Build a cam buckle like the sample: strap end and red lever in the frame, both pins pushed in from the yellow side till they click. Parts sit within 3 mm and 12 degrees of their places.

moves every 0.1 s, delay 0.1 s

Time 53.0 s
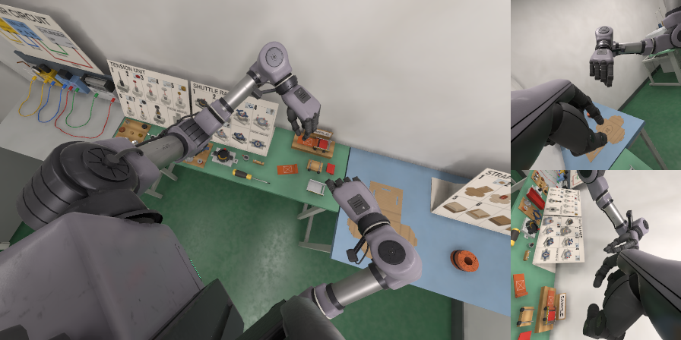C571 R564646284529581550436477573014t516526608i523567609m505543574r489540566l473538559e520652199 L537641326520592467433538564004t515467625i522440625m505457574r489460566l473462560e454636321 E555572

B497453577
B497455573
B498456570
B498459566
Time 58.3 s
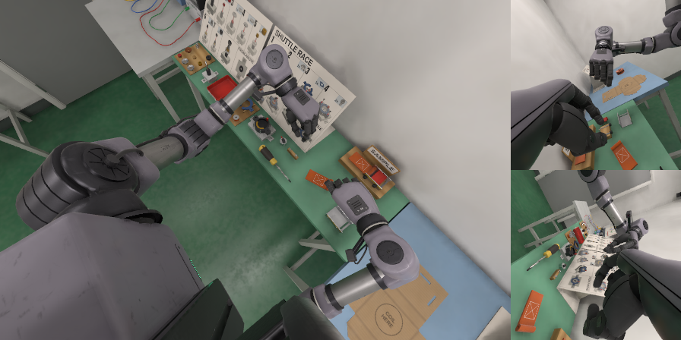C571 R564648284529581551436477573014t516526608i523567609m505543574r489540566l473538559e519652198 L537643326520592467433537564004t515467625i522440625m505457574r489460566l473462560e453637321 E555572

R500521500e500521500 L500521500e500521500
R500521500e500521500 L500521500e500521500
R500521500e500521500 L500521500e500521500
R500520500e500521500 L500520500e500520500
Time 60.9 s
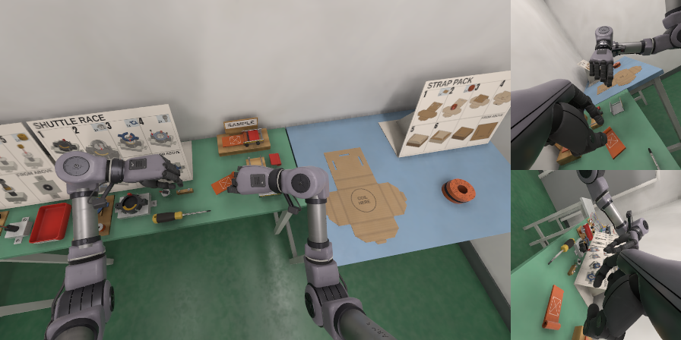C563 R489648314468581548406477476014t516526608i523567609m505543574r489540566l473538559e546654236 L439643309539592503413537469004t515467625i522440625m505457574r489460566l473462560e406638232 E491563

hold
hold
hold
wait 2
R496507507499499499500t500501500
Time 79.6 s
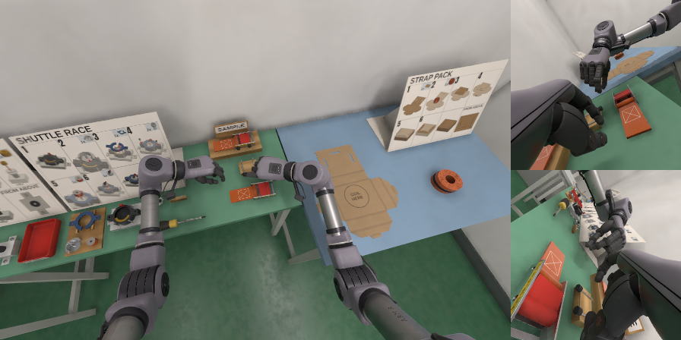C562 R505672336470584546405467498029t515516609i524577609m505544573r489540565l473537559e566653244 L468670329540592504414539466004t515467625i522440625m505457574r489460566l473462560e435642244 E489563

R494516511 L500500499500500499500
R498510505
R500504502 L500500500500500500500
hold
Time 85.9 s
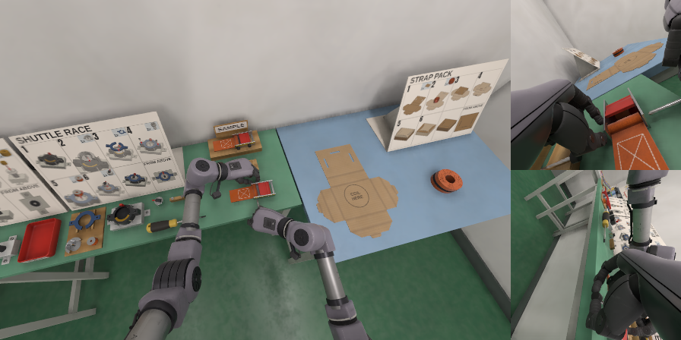C562 R505688299489584554401484504002t515533608i522557610m505545563r488542556l472539551e561656201 L499683333540592504414539466004t515467625i522440625m505457574r489460566l473462560e454641248 E489563

R499500506
R499500506
R499499505
R499499505
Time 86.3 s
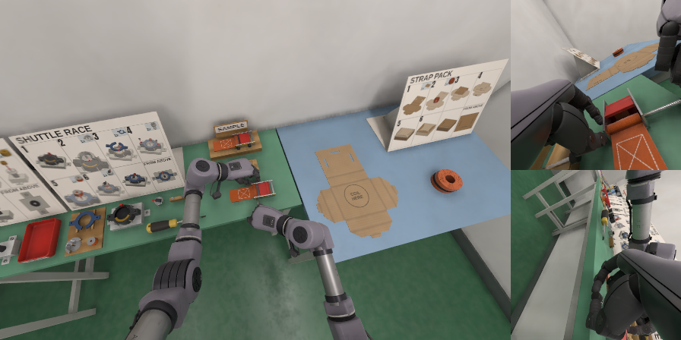C562 R505688301489584554401484504002t515533608i522557610m505545563r488542556l472539551e561656202 L499683333540592504414539466004t515467625i522440625m505457574r489460566l473462560e454641248 E489563

hold
hold
hold
hold
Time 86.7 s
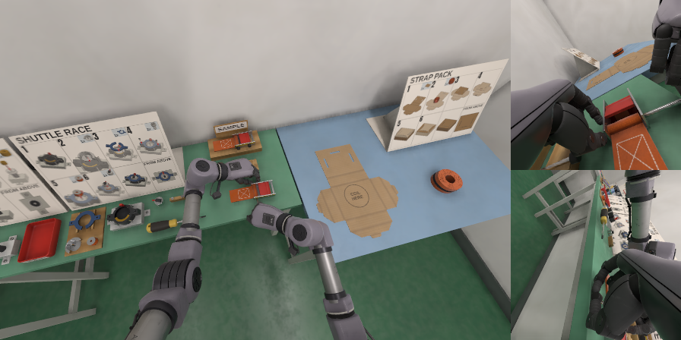C562 R505687302489584554401484504002t515533608i522557610m505545563r488542556l472539551e561657204 L499683333540592504414539466004t515467625i522440625m505457574r489460566l473462560e454641248 E489563

hold
R499500505
R498500509 L500500499
R498500512 L500500499
R499500511 L500500498
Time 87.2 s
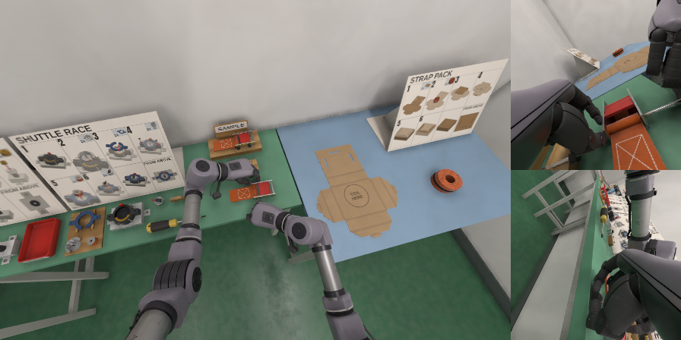C562 R504688304489584554401484504002t515533608i522557610m505545563r488542556l472539551e560657206 L499683333540592504414539466004t515467625i522440625m505457574r489460566l473462560e454641248 E489563

R499500506
hold
hold
hold
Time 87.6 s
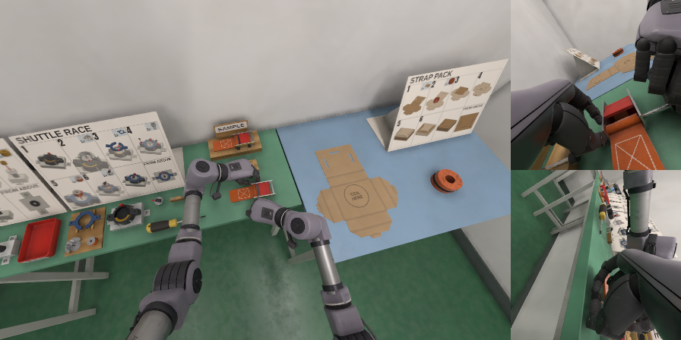C562 R504687306489584554401484504002t515533608i522557610m505545563r488542556l472539551e560657209 L499683332540592504414539466004t515467625i522440625m505457574r489460566l473462560e455642248 E489563

Rt501505498i500495498m500500499r500501500l500501500
Rt500502499i500498499m500500499
Rt500499500i500501500m500500501r500499500l500499500
Rm500500501r500499500l500499500
Rt500499500i500501500
Rt500499500i500501500 Lt501501499
Rt500497500i500503500
Rt500493501i501509500m500499503r500499503l500499502 Li500500501
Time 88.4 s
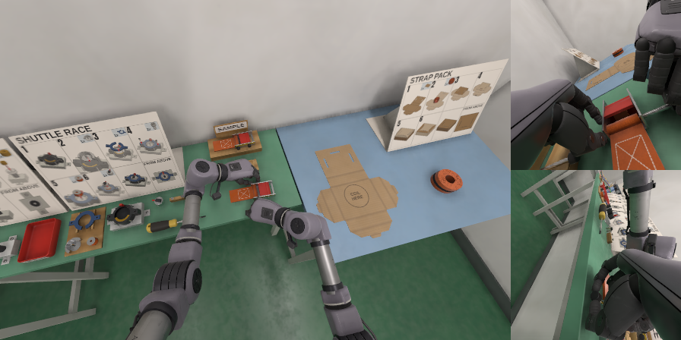C562 R504687307489584554401484504005t515531608i522559610m505545564r488542556l472539551e560657209 L499683332540592504414539466004t515467624i522440625m505457574r489460566l473462560e455642248 E489563

Rt500494500i501508500m500499506r500499505l500499505 Lt500500501
Rt500497500i500505500m500499507r500499505 Lt500498500i500503499
R501501499t500501500m500500506r500499506l500499505 Lt500494499i499506498m500500497r500500498l500500498
R502501496500499500500t500501500m500500504l500500504 L500500501t500495499i500504498r500500497
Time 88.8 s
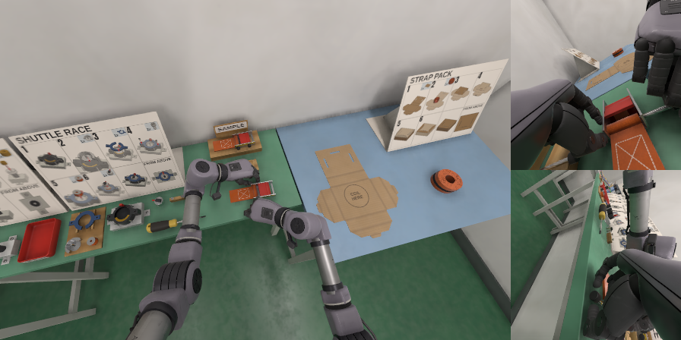C562 R504687307489584554401484504015t515525608i523567610m505543569r489541561l473538555e560657209 L499683332540592504414539466004t515467624i522440626m505457574r489460566l473462560e455642248 E489563

R504501492501499500500m500500503r500500504l500500503 L500500502m500500497r500500497l500500497
R507501492502499500500 Lt500504501i501495501m500500502r500500502l500500501
R509501494502498501500
R511500498 Li500496501
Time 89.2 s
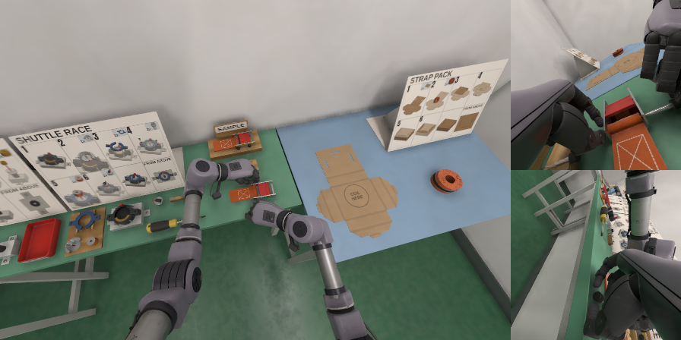C562 R506688304488583555401484503014t515526608i523567610m505543574r489540566l473538559e562657206 L499683333540592504414539466000t515463623i521443624m505457572r489460563l473462557e455641248 E489563

R511500503501499500500 Ll500500501
R507500506 L500500500
R502500506 L500500499
R499500507 L500501497
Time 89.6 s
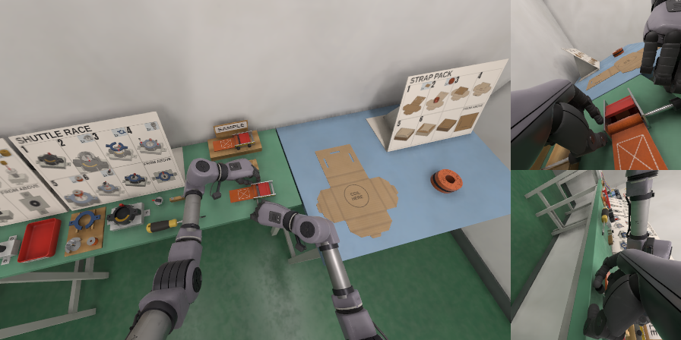C562 R510688305487582556401484501014t515526608i523567610m505543574r489540566l473538559e567657207 L499683333540592504414539466004t515467624i522440625m505457574r489460566l473462559e454641248 E489563

R499500509 L501502495
R499500511 Li500501500
R498500511 L501502496
R498500512i500500501
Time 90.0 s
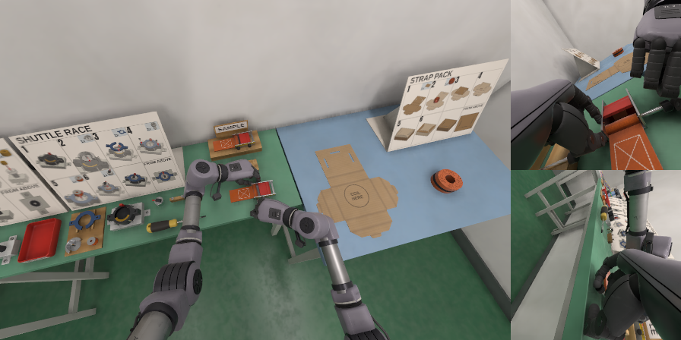C562 R509688307487582555401484501013t515526608i523566609m505543574r489540566l473538559e567657210 L499683332540592505414539466004t514466624i522439626m505457574r489460566l473462559e455642247 E489563

R498499512t501500501
R498499512 Li500503500
R498500513 Lt502502501
R498500513 Li500504499
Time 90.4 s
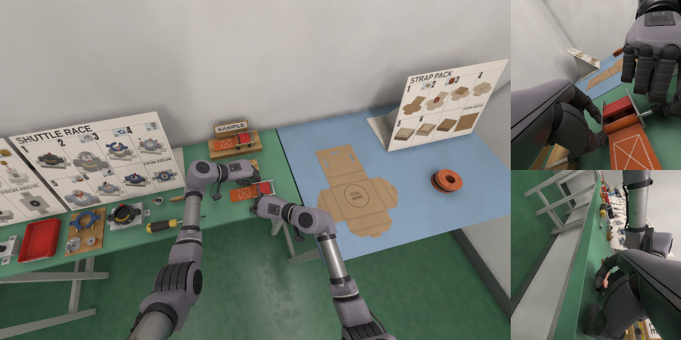C562 R509688310487582555401484500013t515526608i523566609m505543574r489540566l473538559e566657213 L499683332540592505414539466004t514466624i522438626m505457574r489460566l473462559e455642247 E489563

R498500512i500501502 Lt502502501
R499500510i500502502 L501503495t502502501
R499500507 L501503494i500504499
R499500506 Lt502503500
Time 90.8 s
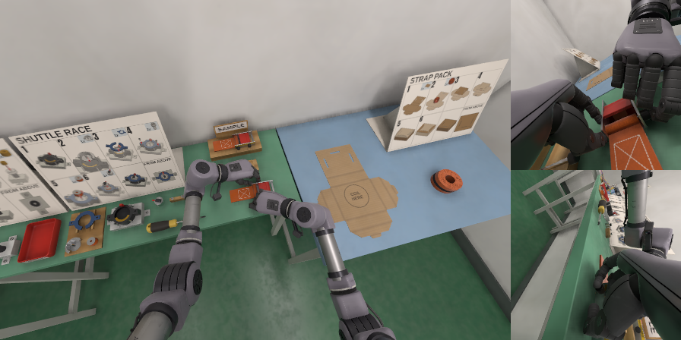C562 R508688314487582555401484500012t516527608i523566609m505543574r489540566l473538559e565657217 L500683332540592505414539466004t514467625i522439626m505457574r489460566l473462559e455642247 E489563

hold
Rt500499501 L501504494
Ri500502502 Li500505499
Lt503503501i500505498
R500500503t500498500 L500503497
R501500500 L500502500i499505498
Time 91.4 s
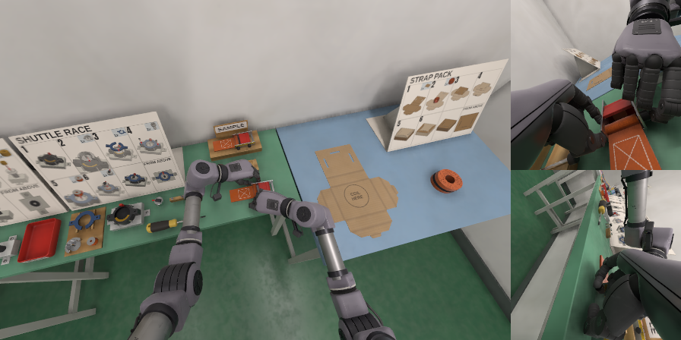C562 R508688314487582555401484500012t515527608i523566609m505543574r489540566l473538559e565657217 L500683332540592505415539466004t514467624i522439626m505457574r489460566l473462559e455642246 E489563

R501500498i500502502 L499501502
R501500495t501500500 L499499503
R501494491t500501500 L497493504
R501486490i500499499 L495486505t499499500i500498501
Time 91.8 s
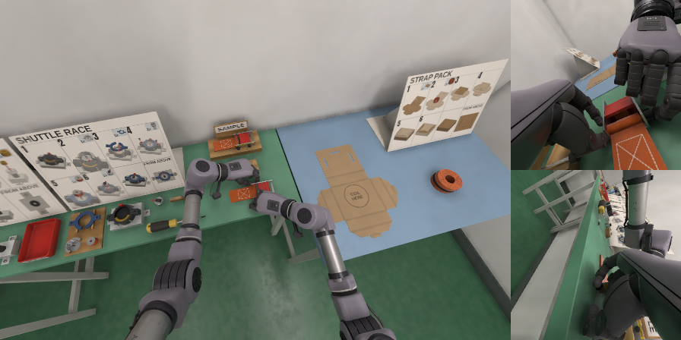C562 R508688313487582556401484501015t516525608i523568611m505543574r489540566l473538559e566657215 L499683333540592504414539466004t517469625i521443624m505457574r489460566l473462559e454641248 E489563

R500475496 L489481503i500497501
R496468505 L483479500t498498499i500497501
R487474520499499500500i500499499 L472482496
R479485534498497500500 L463487493t499499500
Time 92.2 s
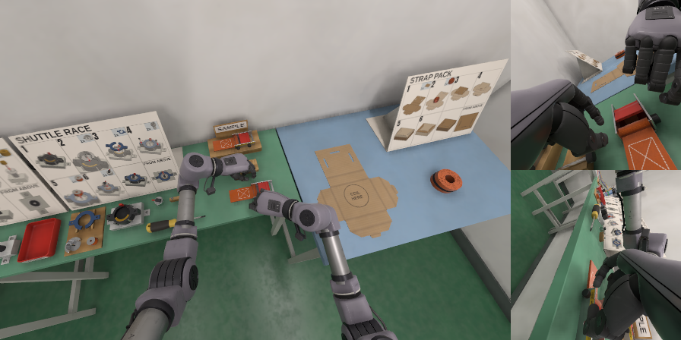C562 R508678312487582556401484501014t515526608i523567610m505543574r489540566l473538559e566657216 L495676334540592504414539466004t516468625i521441625m505457574r489460566l473462559e452641249 E489563

R474493541497497500500 L456491492500501500500
R473498543497497499500 L455494492
R475502540497498499500 L458496491
R478504533498498499500 L463497492
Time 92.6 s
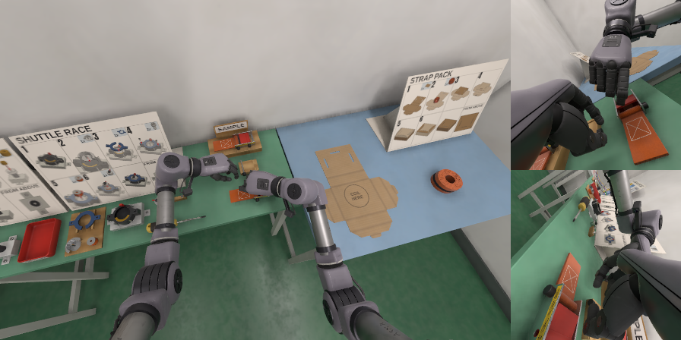C562 R498674328485584552401484497013t515526608i523566609m505543574r489540566l473538559e556656235 L477671331540592504414539467004t515467625i522440625m505457574r489460566l473462559e441642246 E489563

R484508524 L471498493
R490510516 L479499496
R496507508 L489500497
hold
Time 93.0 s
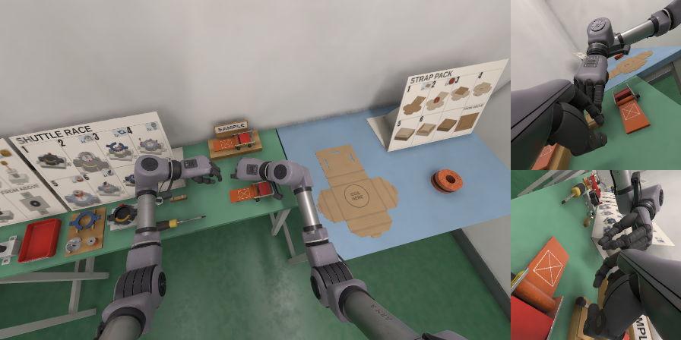C562 R491677339485585550401485496013t515526608i523566609m505543574r489540566l473538559e550652247 L464670328540592504414539467004t515467625i522440625m505457574r489460566l473462559e433641244 E489563

R500500500 L501500500
hold
R500502500
R500509500
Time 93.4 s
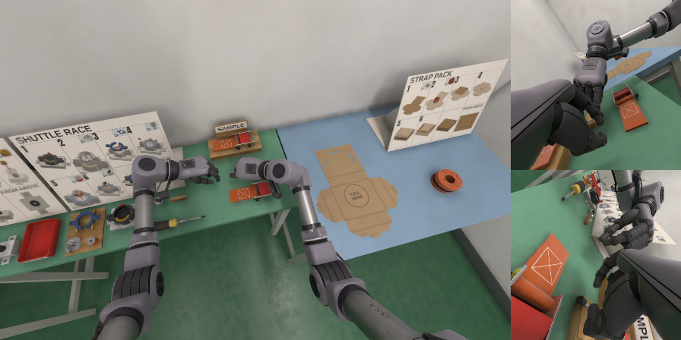C562 R490678340485585550401485496013t515526608i523566609m505543574r489540566l473538559e550652247 L463670328540592504414539467004t515467625i522440625m505457574r489460566l473462559e432641244 E489563

R500516500
R499517501500501501500
R499513503
R499509504
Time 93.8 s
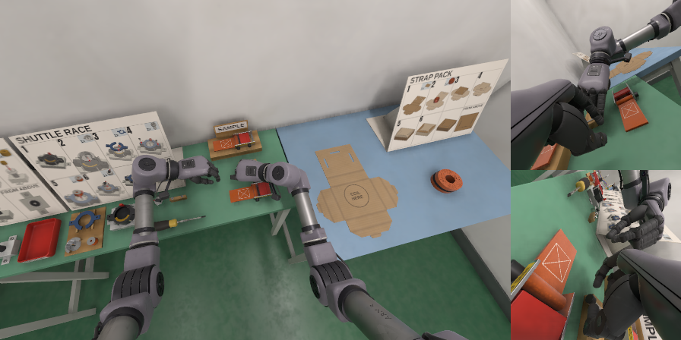C562 R490683340485585550401485496013t515526608i523566609m505543574r489540566l473538559e550652247 L463670328540592504414539467004t515467625i522440625m505457574r489460566l473462559e432641244 E489563

R500505504
R500502503
hold
hold
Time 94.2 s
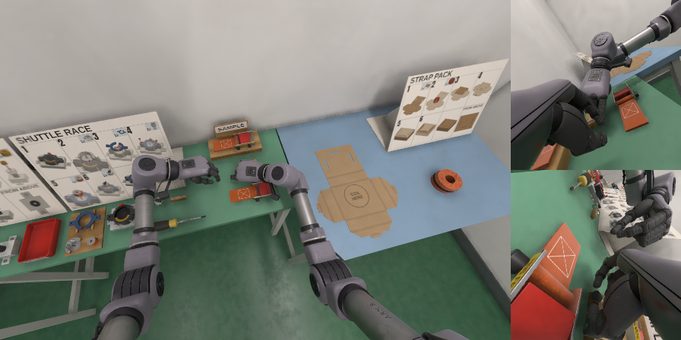C562 R490686342485585550401484497013t515526608i523566609m505543574r489540566l473538559e550651248 L463670328540592504414539467004t515467625i522440625m505457574r489460566l473462559e432641244 E489563

hold
Rt500503500i500497500
Rt500504500i500495500
Rt500504500
Rt500503500i500495500
Ri500495500
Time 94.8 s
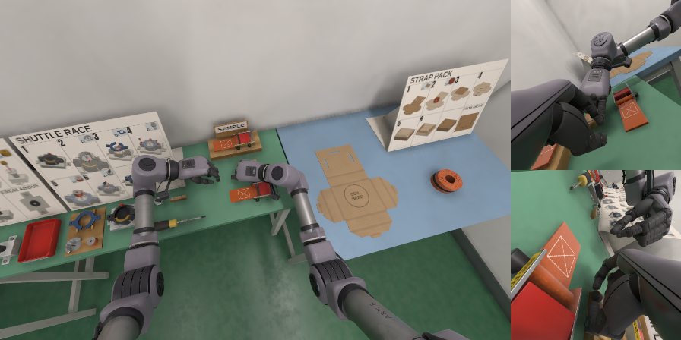C562 R490686342485585550401484497008t515530608i522562609m505543574r489540566l473538559e550651248 L463670328540592504414539467004t515467625i522440625m505457574r489460566l473462559e432641244 E489563

Rt500502500i500495500
Rt500503500i500499500
R500500500t500504500i500501500
Rt500501499i500497499
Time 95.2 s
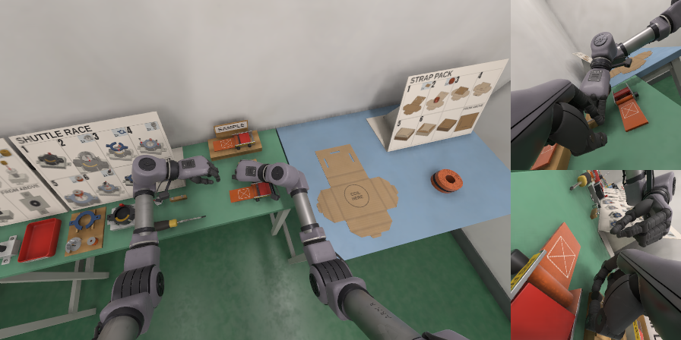C562 R490685342485585550401484497004t515532609i522558610m505543574r489540566l473538559e550651248 L463670328540592504414539467004t515467625i522440625m505457574r489460566l473462559e432641244 E489563

Rt501502498i500494497m500500498r500500498l500500498
Rt501504497i499491496m500500497r500500497
Rm500500497l500500497
Rt501506498m500500497r500500497
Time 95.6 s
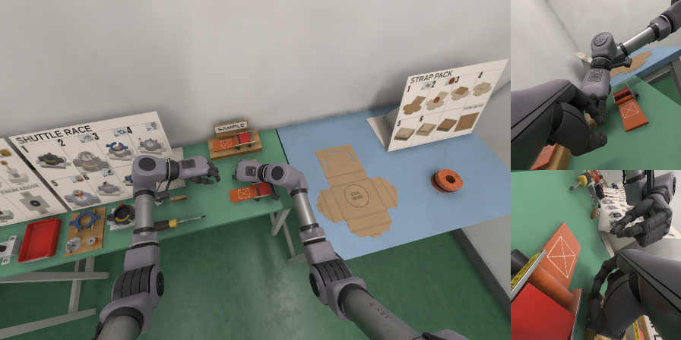C562 R490686342485585550401484497002t515533608i522557609m505543572r489540564l473538558e550651248 L463670328540592504414539467004t515467625i522440625m505457574r489460566l473462559e432641244 E489563

Rm500500497r500500497l500500498
R501499500m500500497l500500498
R501492500m500500497r500500497l500500498
R502484499
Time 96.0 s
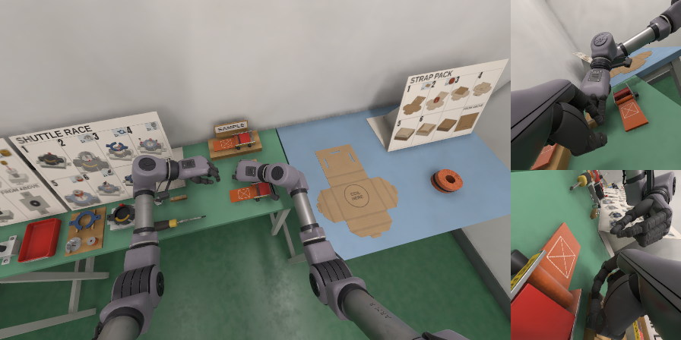C562 R490685342485585550401484497002t515533608i522557610m505543568r489540561l473538555e550651248 L463670328540592504414539467004t515467625i522440625m505457574r489460566l473462559e432641244 E489563

R506480491m500500497r500501497l500501498
R512480480 L502500500
R521488467500501500500 L511501502500501500500
R528496458m500501498r500501498l500501498 L522501505
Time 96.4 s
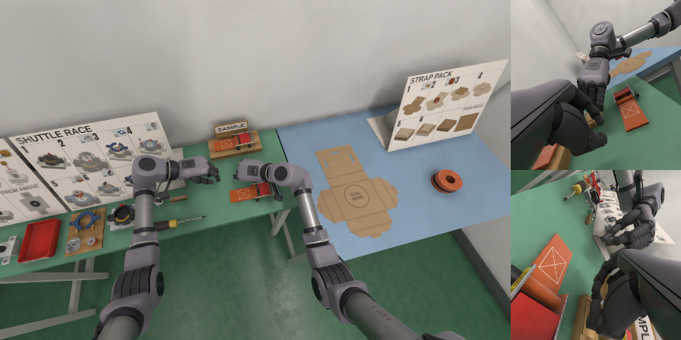C562 R493678337485585551401484497002t515533608i522557610m505544565r488541558l473539553e551653244 L464670328540592504414539467004t515467625i522440625m505457574r489460566l473462559e432641244 E489563

R531501454501501500500 L534500507
R531501454501501500500 L542500509500501500500
R530501455500501500500 L546501511
R529501456500501500500 L548500512500501500500
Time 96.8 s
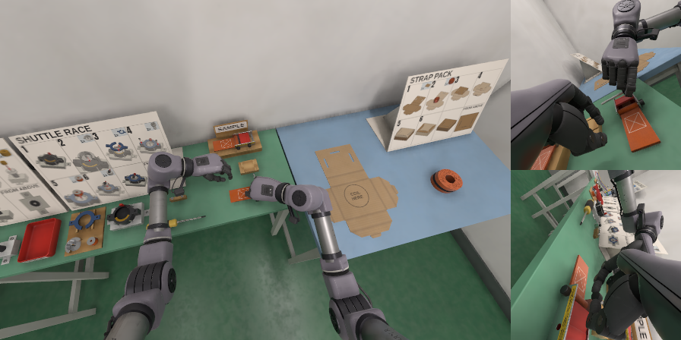C562 R505676319486584552401484499002t515533608i522557610m505544563r488542556l472540551e563657226 L477670331540592503414539468004t515467625i522440625m505457574r489460566l473462559e441641247 E489563

R526502461500501500500 L547501511500501500500
R522505467500501500500 L545502510
R513512481 L537505507
R506519493 L529508505
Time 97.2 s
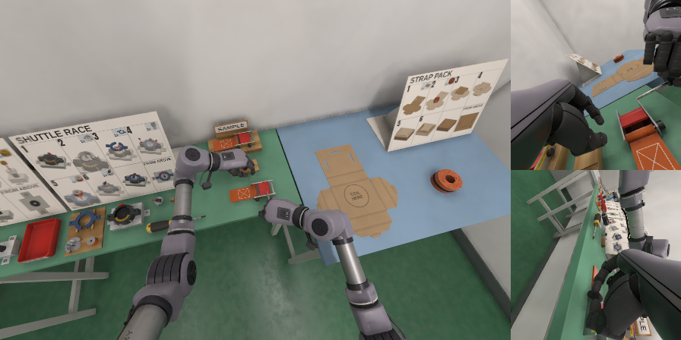C562 R516677302487584553401485500002t515533608i522557610m505545563r488542556l472540551e577656209 L497671335540592502413539469004t515467625i522440625m505457574r489460566l473462559e453638252 E489563

R500521500 L521513503
R499519503 L517516502
R500511502 L513517500
R500504501 L509517499
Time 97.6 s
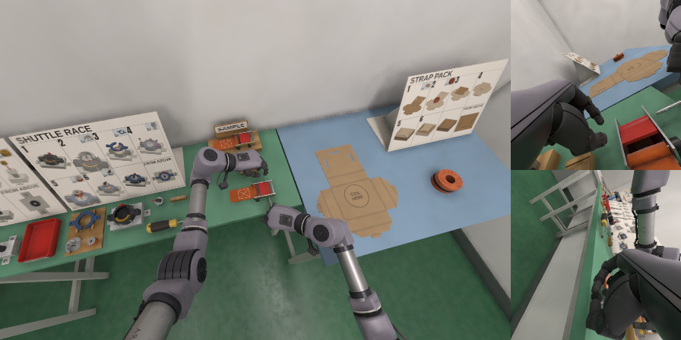C562 R517685300487584553401484500002t515533608i522557610m505545563r488542556l472540551e577655205 L508676337540592502413539470004t515467625i522440625m505457574r489460566l473462559e458636254 E489563

L505515498
L502511498500501500500
L500507499
hold
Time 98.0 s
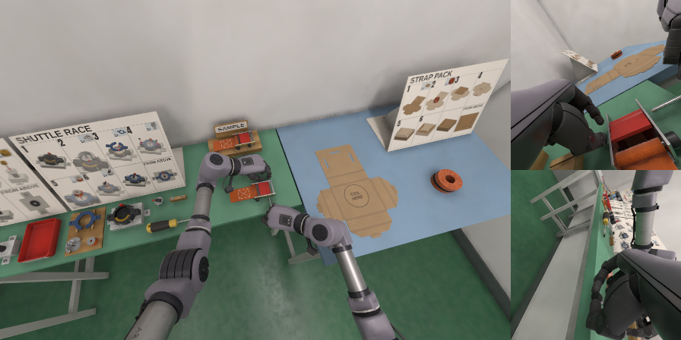C562 R517687300487584553401484500002t515533608i522557610m505545563r488542556l472540551e577655205 L510683336540592502413539470004t515467625i522440625m505457574r489460566l473462559e459636254 E489563

L500500500
hold
hold
R500500500500502500500 L501500498
R500501501 L501500497501500500500
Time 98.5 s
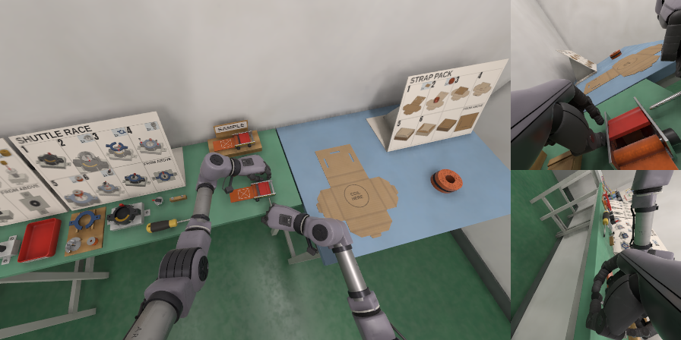C562 R517687300487584553401484500002t515533608i522557610m505545563r488542556l472540551e577655205 L510683336540592502413539470004t515467625i522440625m505457574r489460566l473462559e459636255 E489563

R500501500500502500500
R500501501500503500500
R500500503 L500499500
R499500504
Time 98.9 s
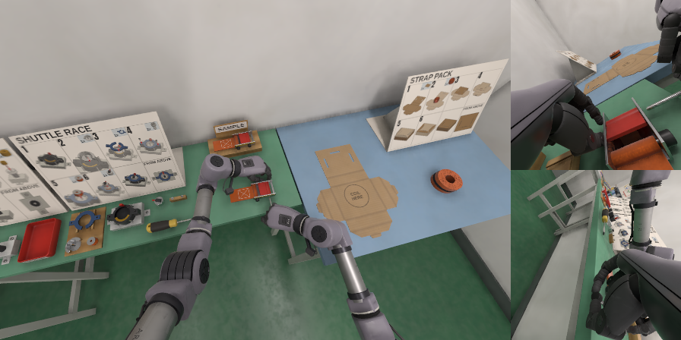C562 R517687301489584553401484504002t515533608i522557610m505545563r488542556l472540551e576655204 L510683335540592503413539471004t515467625i522440625m505457574r489460566l473462559e460637253 E489563

R499500505
R499500505
R499500506
R499500505
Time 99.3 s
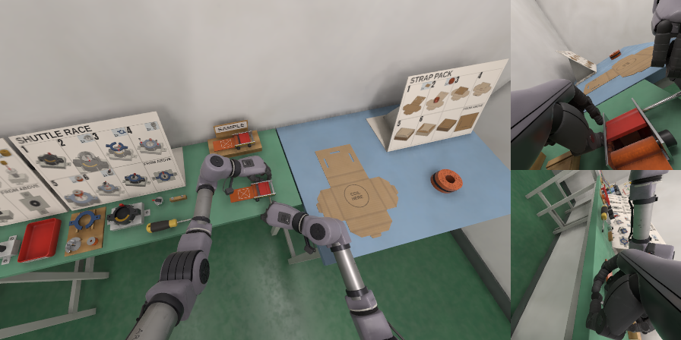C562 R517687303489584553401485505002t515533608i522557610m505545563r488542556l472540551e576656206 L510683335540592503413539471004t515467625i522440625m505457574r489460566l473462559e460637253 E489563

hold
R500500501
hold
hold
R499499505
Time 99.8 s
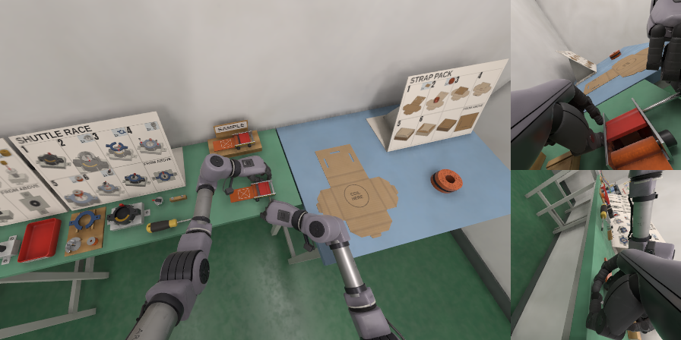C562 R517687304489584553401485505002t515533608i522557610m505545563r488542556l472540551e575656208 L510683335540592503413539471004t515467625i522440625m505457574r489460566l473462559e460637253 E489563

R498499510
R498500512 L500500500
R498500511
R499500507
